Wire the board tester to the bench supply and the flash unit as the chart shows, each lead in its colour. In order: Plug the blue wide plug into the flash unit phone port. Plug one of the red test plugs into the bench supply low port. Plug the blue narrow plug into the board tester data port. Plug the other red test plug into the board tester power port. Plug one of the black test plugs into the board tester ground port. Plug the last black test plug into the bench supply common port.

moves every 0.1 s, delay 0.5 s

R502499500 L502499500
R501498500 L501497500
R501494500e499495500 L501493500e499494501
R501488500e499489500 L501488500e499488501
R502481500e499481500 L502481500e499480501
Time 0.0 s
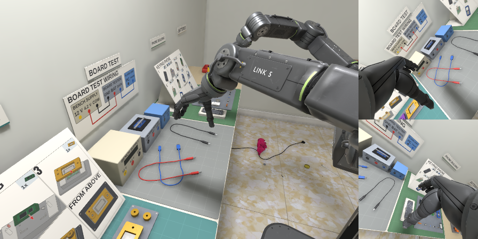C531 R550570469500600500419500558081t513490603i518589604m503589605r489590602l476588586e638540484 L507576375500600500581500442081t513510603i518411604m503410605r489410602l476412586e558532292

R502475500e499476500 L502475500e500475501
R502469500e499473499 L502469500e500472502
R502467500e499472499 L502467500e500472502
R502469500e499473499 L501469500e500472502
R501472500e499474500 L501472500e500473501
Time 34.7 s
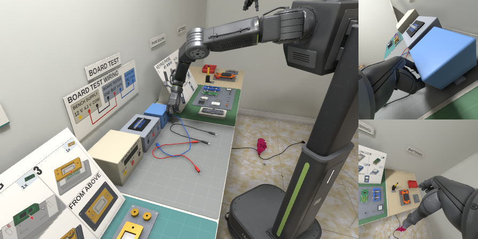C531 R603520581500600500456500590081t513490603i518589604m503589605r489590602l476588586e688490552 L488637489501600499533501594008t513470604i522447606m500452604r491464547l482465543e517543460

hold
L502498499
Lt503466482
hold
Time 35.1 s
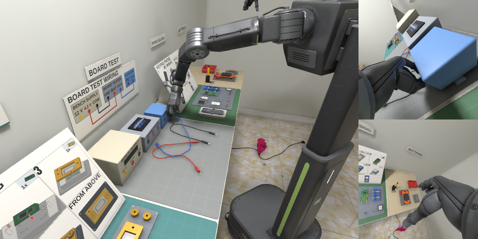C531 R603520581500600500456500590081t513490603i518589604m503589605r489590602l476588586e688490552 L488637488501600499533501594008t513470604i523448606m500452604r491464547l482465543e517542460

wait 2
L502499500
Lm504514492
Lt502471486i492517494m504512494r500500501l500500501
L501499500t500488495i494507497m504503498l500501503
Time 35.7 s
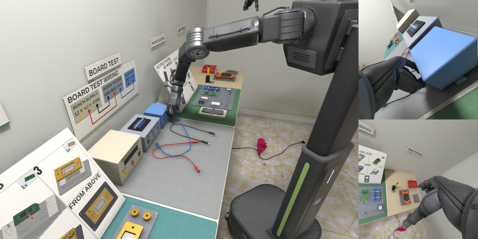C531 R603520581500600500456500590081t513490603i518589604m503589605r489590602l476588586e689490552 L488637488501600499533501594008t514471604i525448606m500453604r491464547l482465543e517542460

L500499500t499506500i496497499m502492500r500501505l501502506
Lt498511500i499494499m501488500r500502507l500501503
Lt497512500i499493499m501488501
Lt498508500i498495499m501489501r500501504l500500501
Lt499503500i499498500m502492501
Li499500500m501499500
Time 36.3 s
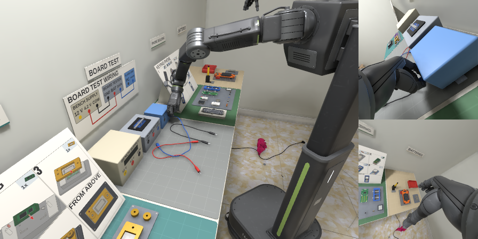C531 R603520581500600500456500590081t513490603i518589604m503589605r489590602l476588586e688490552 L489637488501600499533501595009t515471604i522447606m504451605r491464548l481466544e517543460

Lt500499500m500503500l500500501
Lt500501500i500499500m500502500l500500501
L502496499i500499500
L502494499l501500502
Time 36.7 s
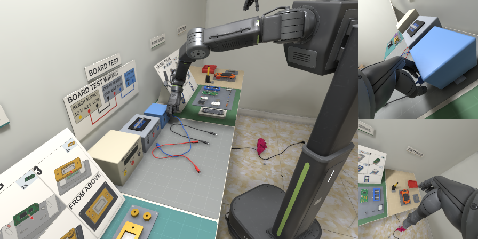C531 R603520581500600500456500590081t513490603i518589604m503589605r489590602l476588586e688490552 L488637489501600499533501595031t512482604i520439605m505438605r492466555l482467547e517543460

L503489499
L504486499
L505484498e497488497
L505484497
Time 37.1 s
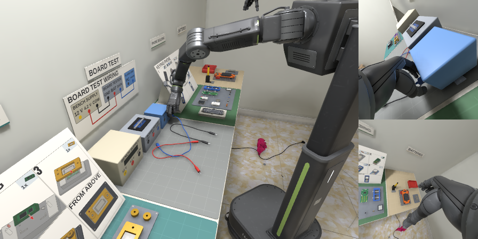C531 R603520581500600500456500590081t513490603i518589604m503589605r489590602l476588586e688490552 L488637488501600499533501594030t512482604i520439605m505439605r492466556l482467549e517543460

L506484497502500500500
L508483495505500499500e494484485
L509482493510500497500
L510481490514500495500
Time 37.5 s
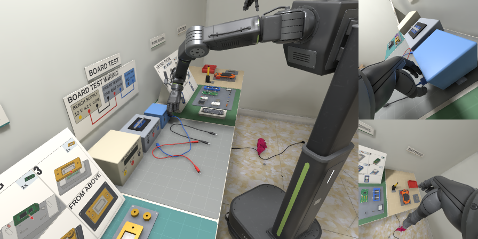C531 R603520581500600500456500590081t513490603i518589604m503589605r489590602l476588586e688490552 L489634488500600499533501594032t512483604i520439605m505439605r492466556l482467550e516541459

L511480487517500494500
L512480486518500494500
L514481485519500494500
L514483485519500494500
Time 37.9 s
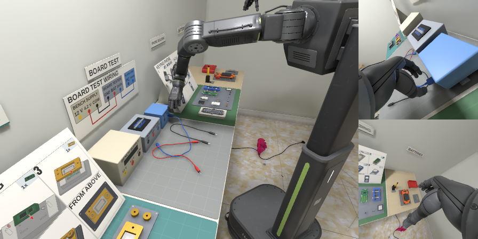C531 R603520581500600500456500590081t513490603i518589604m503589605r489590602l476588586e688490552 L491628487501600503533497594032t512483604i520439605m505439605r492466556l482467550e515536455

L515485484518500494500
L514488485517500494500
L513490486515500495500
L511492487512500496500
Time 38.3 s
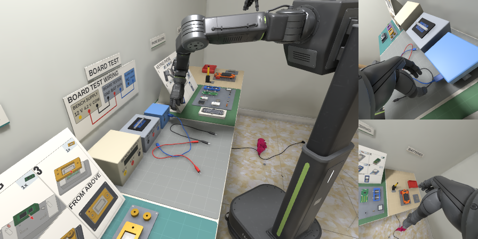C531 R603520581500600500456500590081t513490603i518589604m503589605r489590602l476588586e689490552 L494622484508597522532477592032t512483604i520439605m505439605r492466556l482467550e512530439

L507494491508500497500
L504496495505500498500
hold
hold
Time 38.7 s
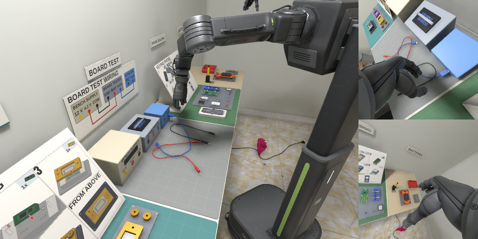C531 R603520581500600500456500590081t513490603i518589604m503589605r489590602l476588586e688490552 L499617479514590542530456585032t512483604i520439605m505439605r492466556l482467550e513528420

hold
hold
hold
L499501499501503502500
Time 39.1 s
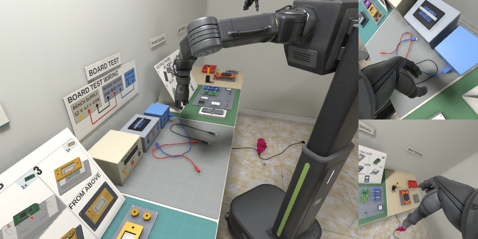C531 R603520581500600500456500590081t513490603i518589604m503589605r489590602l476588586e688490552 L501615477517585550528447580032t512483604i520439605m505439605r492466556l482467550e516528411

L493504500503508505500
L484508500506517509500
L475511498509527514500
L469512495510538520500
L466512491509550526500
L469511486507562531500
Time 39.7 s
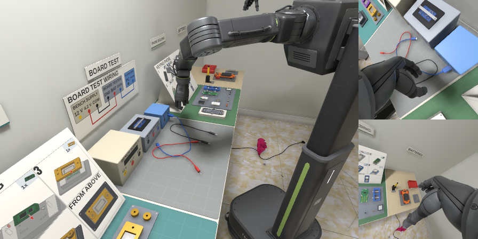C531 R603520581500600500456500590081t513490603i518589604m503589605r489590602l476588586e688490552 L501615477518584551529446579032t512483604i520439605m505439605r492466556l482467550e516528410

L475510479502572535500
L486509471497582539500
L499509462493590541500
L513510451489596540500
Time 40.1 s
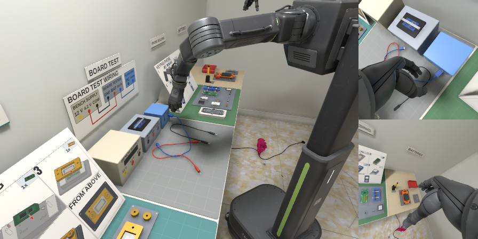C531 R603520581500600500456500590081t513490603i518589604m503589605r489590602l476588586e688490552 L493619477521582553556446563032t512483604i520439605m505439605r492466556l482467550e517529408

L526510438487599537500
L538510426487600532500
L547508416488599525500
L551504409490594517500
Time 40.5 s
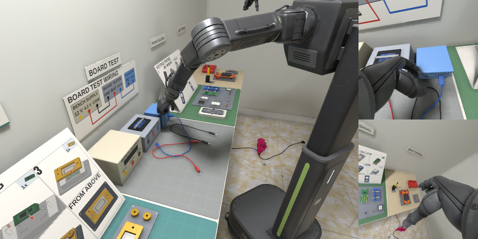C531 R603520581500600500456500590081t513490603i518589604m503589605r489590602l476588586e688490552 L483623471525589538597475494032t512483604i520439605m505439605r492466556l482467550e520529402

L551498406493587508500
L547491408495576500500
L541486416496564494500
L533483429497550491500
